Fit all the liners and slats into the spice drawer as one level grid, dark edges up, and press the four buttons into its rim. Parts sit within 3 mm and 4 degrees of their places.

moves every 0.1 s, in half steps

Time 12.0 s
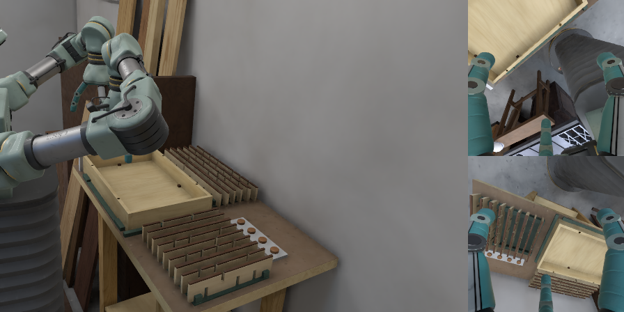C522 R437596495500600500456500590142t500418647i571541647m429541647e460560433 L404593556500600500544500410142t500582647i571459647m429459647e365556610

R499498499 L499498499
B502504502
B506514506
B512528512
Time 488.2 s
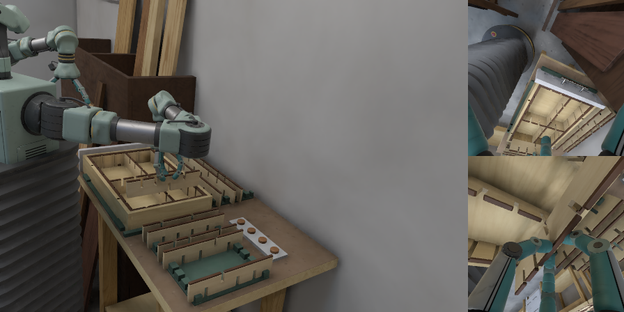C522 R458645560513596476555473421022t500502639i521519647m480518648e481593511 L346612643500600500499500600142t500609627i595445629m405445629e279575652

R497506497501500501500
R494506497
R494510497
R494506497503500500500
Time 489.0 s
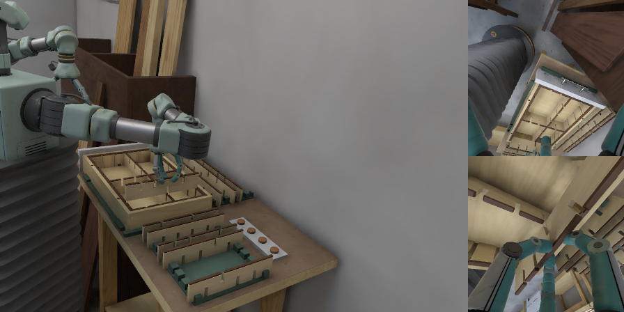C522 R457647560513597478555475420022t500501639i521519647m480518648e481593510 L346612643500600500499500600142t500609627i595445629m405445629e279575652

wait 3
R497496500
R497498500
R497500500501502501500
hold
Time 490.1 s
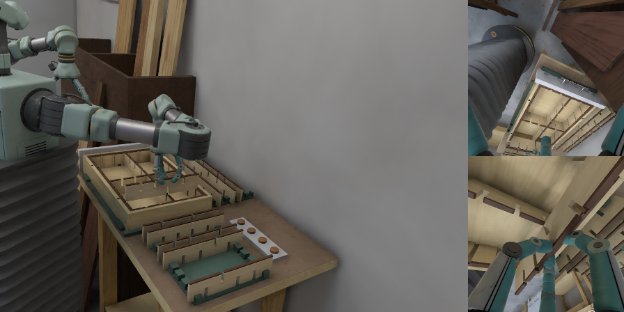C522 R457648560512597478554476420022t500501639i521519647m480518648e481594509 L346612643500600500499500600142t500609627i595445629m405445629e279575652

hold
hold
R499498499
hold
hold
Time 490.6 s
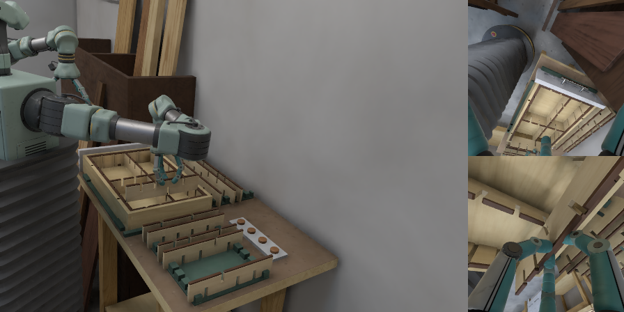C522 R458649560512597478554476420022t500502639i521519647m480518648e481594509 L346612643500600500499500600142t500609627i595445629m405445629e279575652

hold
R496498499
hold
R496502499
R497504497
R497506497
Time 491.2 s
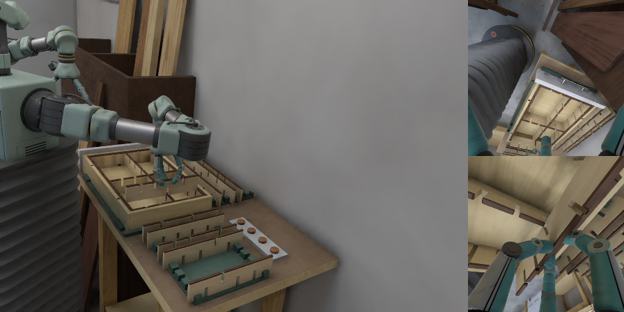C522 R457649560512597478554475420023t500502639i521519647m480519648e481594509 L346612643500600500499500600142t500609627i595445629m405445629e279575652

R497508497
R497508500
R496510499
R496510499
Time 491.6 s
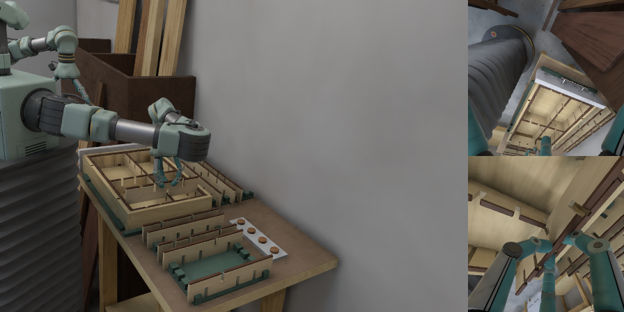C522 R457651560512597478554475420022t500501639i521519647m480519648e481595509 L346612643500600500499500600142t500609627i595445629m405445629e279575652

R497512497
R497512497
R499510499
R497510497
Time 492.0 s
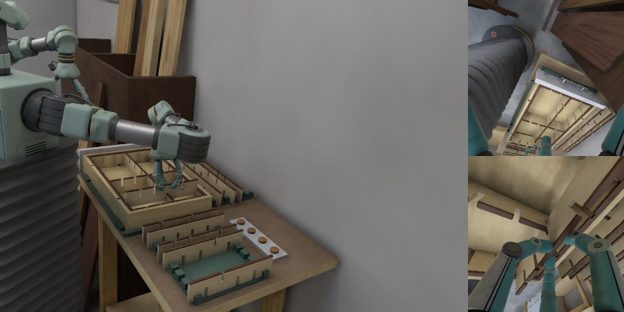C522 R457654560512597478554476420022t500502639i521519647m480519648e481596509 L346612643500600500499500600142t500609627i595445629m405445629e279575652

R496508499499498499500
R496508499
R496508499
R496506499
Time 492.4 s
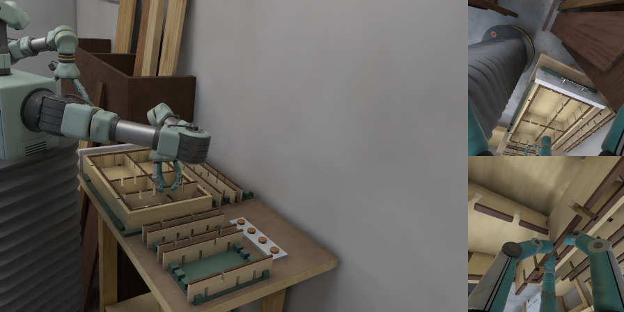C522 R457655560512597478555475420023t500503639i521519647m480519648e481597509 L346612643500600500499500600142t500609627i595445629m405445629e279575652

R496504499
hold
R497500497
hold
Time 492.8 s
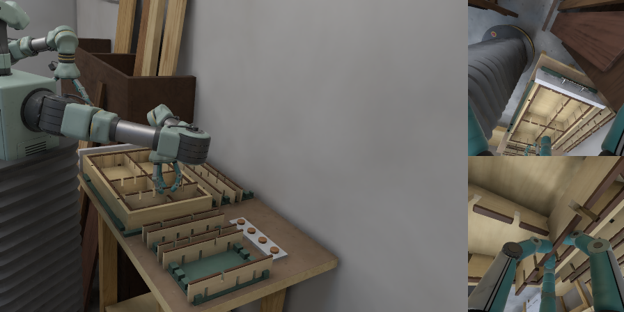C522 R457656560513597478555475420022t500502639i521519647m480519648e481597510 L346612643500600500499500600142t500609627i595445629m405445629e279575652

hold
hold
Rt500503499i510506500m490506500
Rt500482510i511503500m489502500
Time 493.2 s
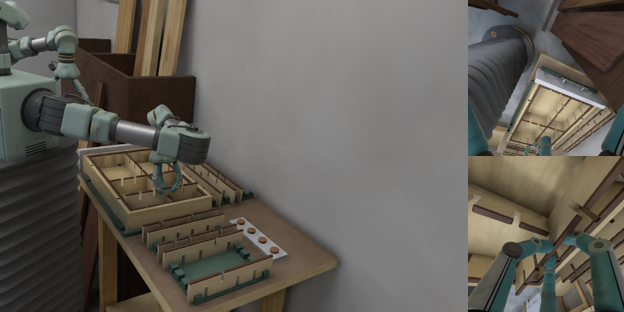C522 R457657560512597478555475420027t500502639i523521647m478521648e481597509 L346612643500600500499500600142t500609627i595445629m405445629e279575652

Rt500479510i512498499m489498499
Rt500480508i513498498m488496498
Rt500499500i511503499m489503499
R499498501t500512495i506505500m492505500
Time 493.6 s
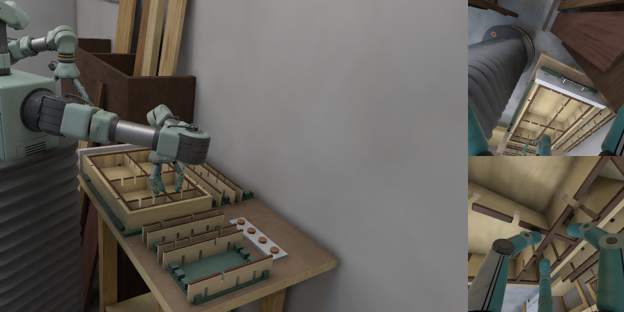C522 R457657559512597478555475420051t500485648i538521646m463520646e481597509 L345612643500600500499500600142t500609627i595445629m405445629e279575652

Rt500520491m497505501
Rt500510496i500501500
Rt500498502
Rt500492505i500499500m500499499
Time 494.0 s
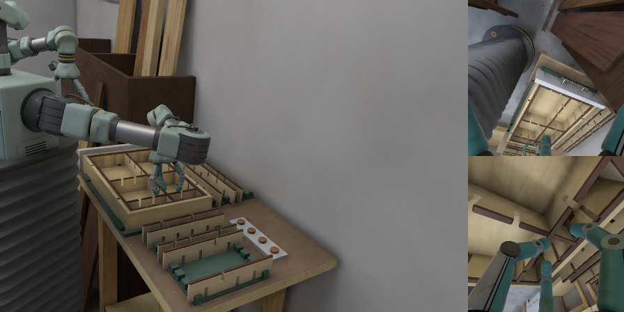C522 R457657560512597478555475420045t500498643i539523646m461523647e481597510 L346612643500600500499500600142t500609627i595445629m405445629e279575652

hold
hold
R499484499e501504501
R500470494
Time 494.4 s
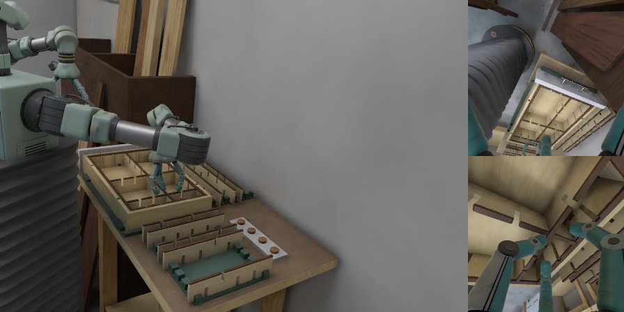C522 R457656560512597478555475420049t500493646i539523646m461522646e481597510 L346612643500600500499500600142t500609627i595445629m405445629e279575652

R507454487
R517448475
R534462452
R547482428
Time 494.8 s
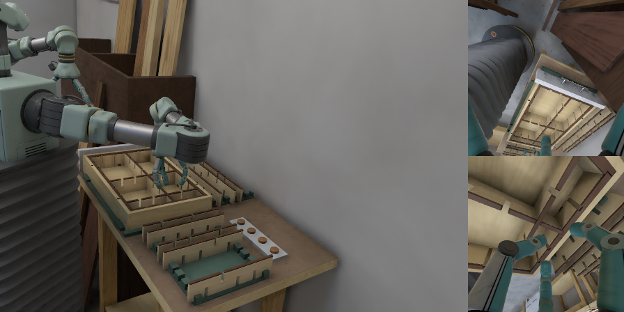C522 R461649555513597478555475420049t500492646i539523646m461522646e481594505 L345612643500600500499500600142t500609627i595445629m405445629e279575652

R555498411501500499500
R561502405
R561502405
R559500407e462480391
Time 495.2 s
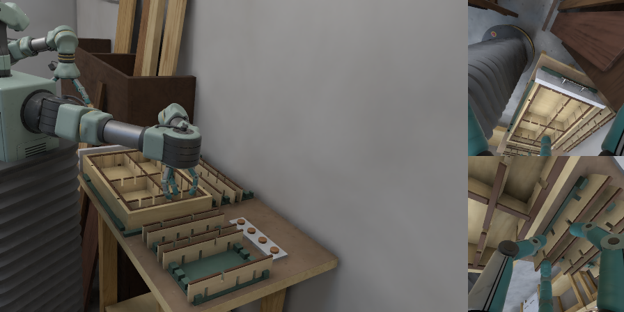C522 R471650539513597479555475420049t500492646i539523646m461522646e476590484 L346612643500600500499500600142t500609627i595445629m405445629e279575652

R556500409
R556500412501500499500
R558500411
R561500408e452480421
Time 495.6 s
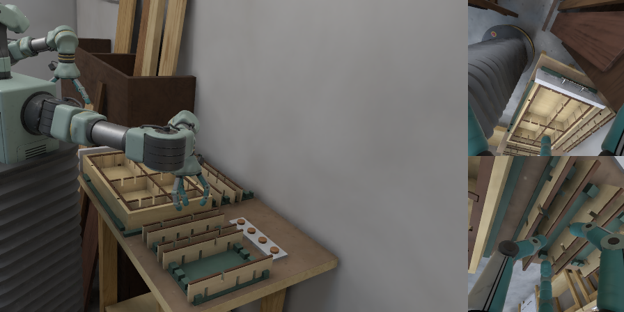C522 R481650524513597479555476420049t500492646i539523646m461522646e468586468 L346612643500600500499500600142t500609627i595445629m405445629e279575652

R561500405501500499500
R559500409
R552508419
R542516435
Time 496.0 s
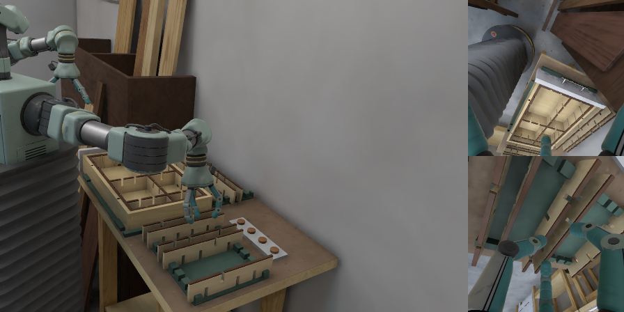C522 R490651510513597480555476420049t500492646i539523646m461522646e460582456 L346612643500600500499500600142t500609627i595445629m405445629e279576652

R525526458
R511530480e497510494
R501522493
hold
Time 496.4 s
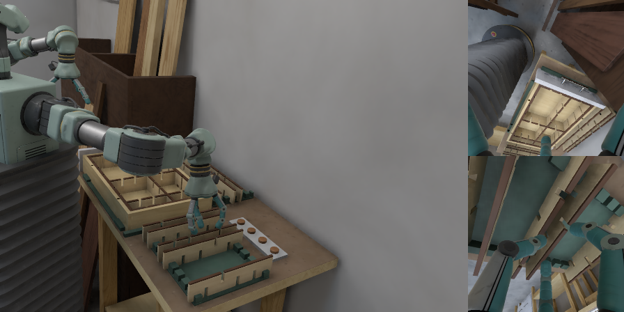C522 R494656505513597480555476420049t500492646i539523646m461522646e458583454 L346612643500600500499500600142t500609627i595445629m405445629e279575652

hold
R496498499
hold
Rt500490500i492495500m509495500
Ri490494501m509495501
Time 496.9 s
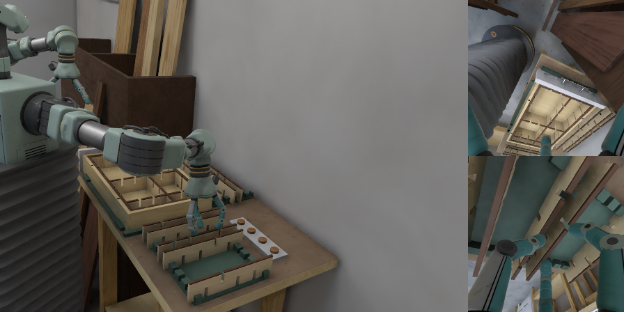C522 R494656505514597480555476420048t500491646i538522646m463522646e458583454 L346612643500600500499500600142t500609627i595445629m405445629e279575652

Ri490494501m509495501
Ri490494500m510495500
Ri491495500m510495500
Ri493496499
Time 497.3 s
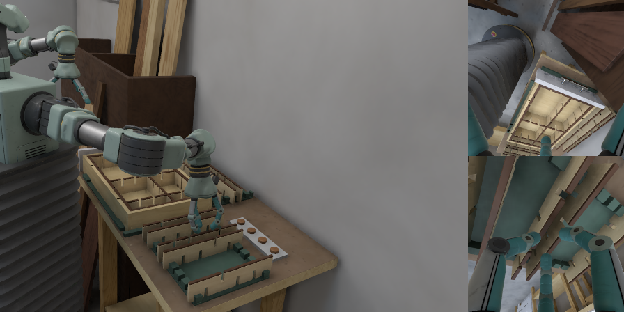C522 R494656505514597480555476420033t500483646i524514647m476514647e458583454 L346612643500600500499500600142t500609627i595445629m405445629e279575652

hold
hold
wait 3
R497500500
R496504499
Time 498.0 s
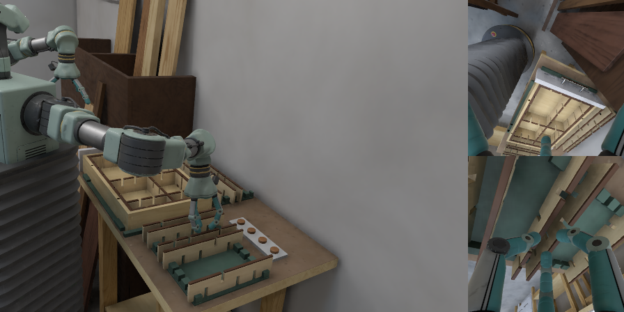C522 R494657505514597480555476420029t500483646i522512646m479513647e458583454 L346612643500600500499500600142t500609627i595445629m405445629e279575652

R497508497
R497510497
R497510497
R496510499
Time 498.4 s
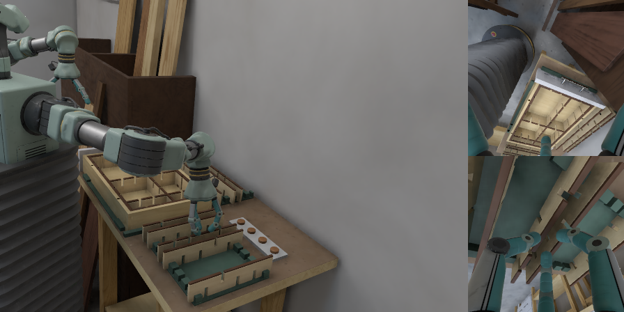C522 R494659505514597480555476420029t500483646i522512646m479513647e458583454 L346612643500600500499500600142t500609627i595445629m405445629e279575652

R496510499
R497510500
R497510500
R497512500
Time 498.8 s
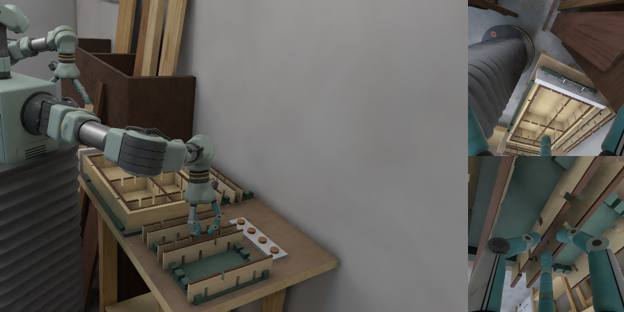C522 R494661505514597480555476420029t500483646i522512646m479513647e459584454 L346612643500600500499500600142t500609627i595445629m405445629e279575652

R496512501
R496510504
R494506506
R494502506
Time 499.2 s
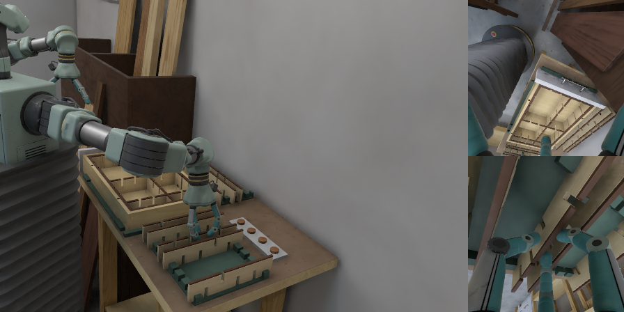C522 R493663506514597480555476420029t500483646i522512646m479513647e459584455 L346612643500600500499500600142t500609627i595445629m405445629e279575652

R493500504
R494498503
hold
hold
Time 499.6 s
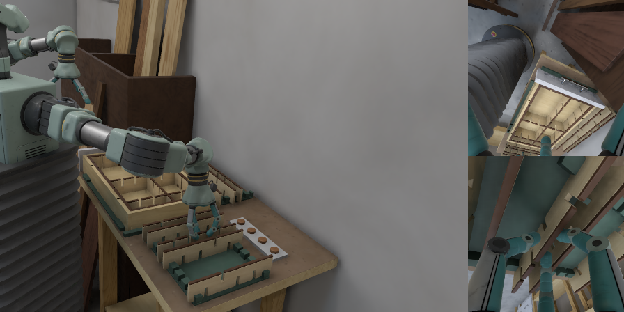C522 R493663506514597480555476420029t500483646i522513646m479513647e460584456 L346612643500600500499500600142t500609627i595445629m405445629e279575652

hold
Rt500514498
Rt500519492
Rt500520491
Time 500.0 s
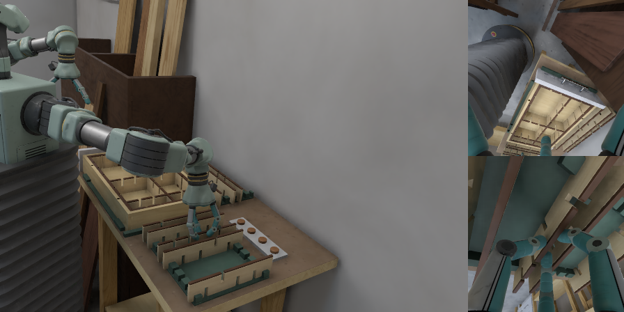C522 R493663506514597480555476420022t500494644i522514647m479514647e460584456 L346612643500600500499500600142t500609627i595445629m405445629e279575652

Rt500521487m500499499
Rt500519488i499496500m499495499
Rt500519488i499491500m499491498
Rt500518487i499484498m500485497
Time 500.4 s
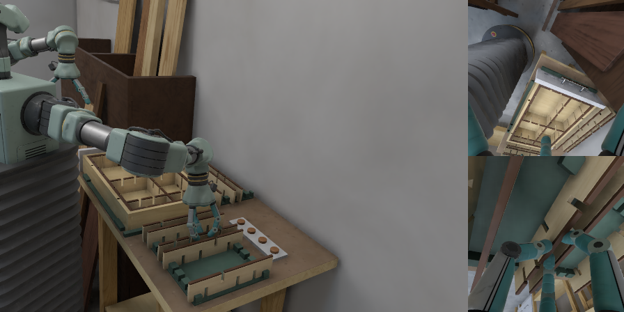C522 R493663506514597480555476420023t500501641i522518648m478518647e460584456 L346612643500600500499500600142t500609627i595445629m405445629e279575652

Rt500518487i496483497m502484496
Rt500519486i494482495m505482495
hold
hold
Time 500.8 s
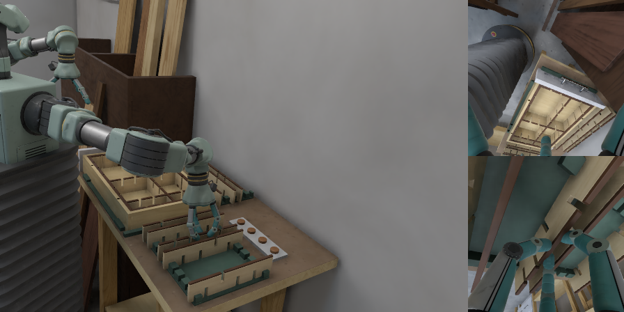C522 R493663507514597480555476420021t500501642i521518648m479518647e460584456 L346612643500600500499500600142t500609627i595445629m405445629e279575652

hold
hold
R496496501500502497500
R494494503
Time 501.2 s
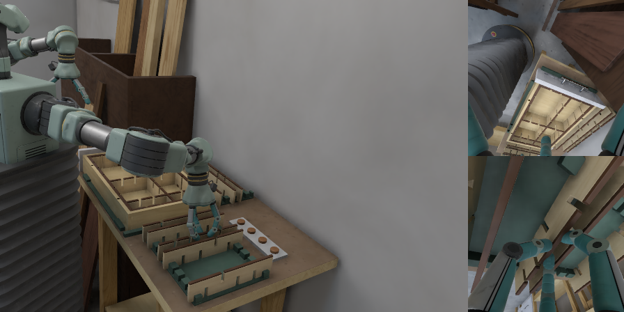C522 R493663507514597480554476420022t500501642i521518648m479518647e460584455 L346612643500600500499500600142t500609627i595445629m405445629e279575652

R493492504499502496500
R494488503
R494486503
R496484501
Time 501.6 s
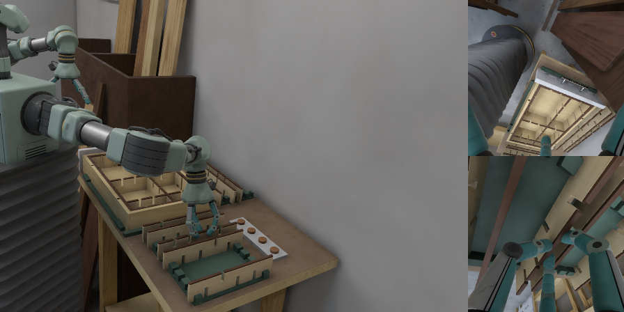C522 R492662507515597479553474419022t500501642i521518648m479518647e460584456 L346612643500600500499500600142t500609627i595445629m405445629e279575652

R497482500
R496482499
R497480500
R497480500
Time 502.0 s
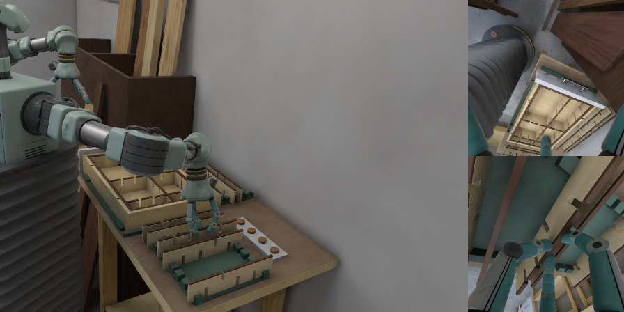C522 R492659507515597479554474420022t500501642i521518648m479518647e459584455 L346612643500600500499500600142t500609627i595445629m405445629e279575652

R497480500
R497482500
R499484499
R499488499
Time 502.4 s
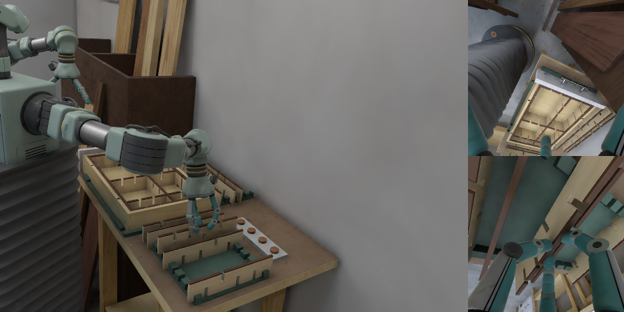C522 R492657507515597479554474419022t500501642i521518648m479518647e459583455 L346612643500600500499500600142t500609627i595445629m405445629e279575652

R497490497
hold
hold
hold
R497482497e499510499
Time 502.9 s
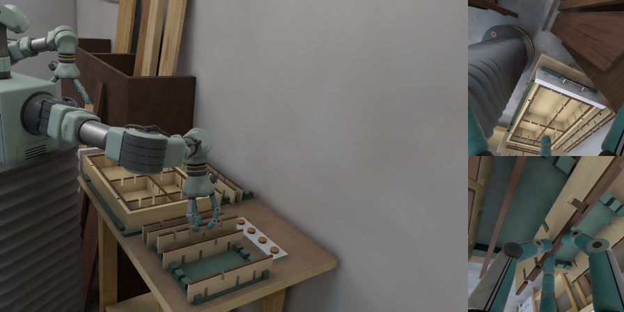C522 R492656507515597479553474419022t500501642i521518648m479518647e459583455 L346612643500600500499500600142t500609627i595445629m405445629e279575652

R497466497
R496444499
R493430504
R480434525
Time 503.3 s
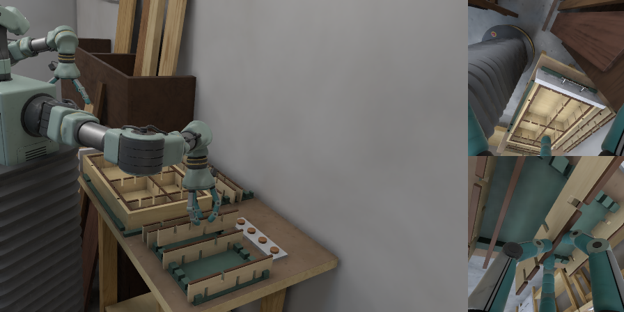C522 R492651507515597480553474419022t500501642i521518648m479518647e458582454 L346612643500600500499500600142t500609627i595445629m405445629e279576652

R465448550
R448468572
R439484584e551524565
R435494591
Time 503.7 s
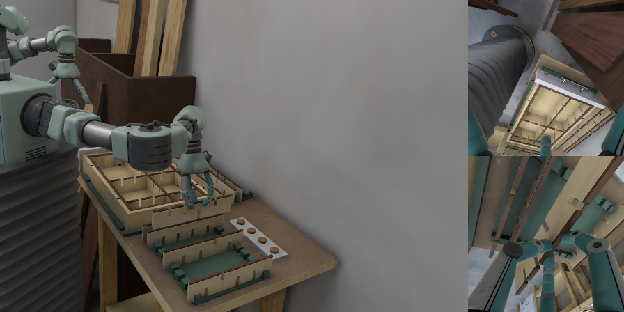C522 R486643515515597479553474419022t500501642i521518648m479518647e463583460 L346612643500600500499500600142t500609627i595445629m405445629e279576652

R435496593
R431498589
R429498585
R431498584
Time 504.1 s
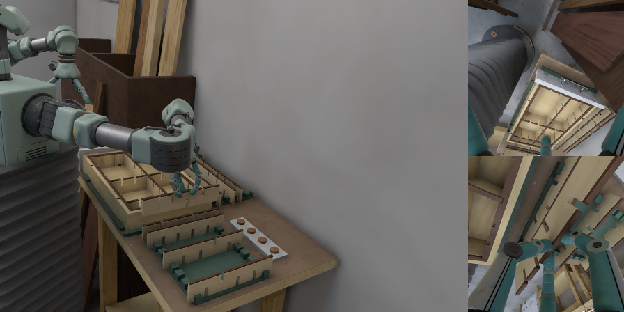C522 R474643533515597479553474420022t500502642i521518648m479518647e472588475 L346612643500600500499500600142t500609627i595445629m405445629e279576652

R434498586
R437498589
R438498591
R438496591e524512631
